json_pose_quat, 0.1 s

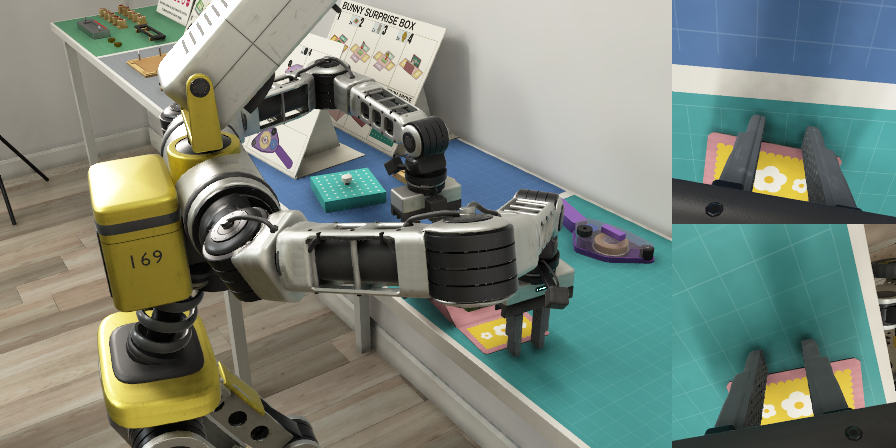R 425 -252 15, 0 2 -100, -100 -7 -1, 29. L 404 46 16, 0 -1 -100, 100 7 0, 31. Base. Camera -92 -1053 713, 26 84 -47, 95 -32 -5
{"right": {"position": [0.425, -0.252, 0.015], "rotation": [0.007, -0.732, 0.681, 0.004], "gripper": 0.029}, "left": {"position": [0.404, 0.046, 0.016], "rotation": [0.005, 0.681, 0.732, -0.003], "gripper": 0.031}, "base": [0.000, 0.000, 0.000]}

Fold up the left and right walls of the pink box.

{"right": {"position": [0.424, -0.250, 0.012], "rotation": [-0.001, -0.732, 0.681, 0.000]}, "left": {"position": [0.404, 0.045, 0.013], "rotation": [-0.002, 0.681, 0.733, 0.001]}}
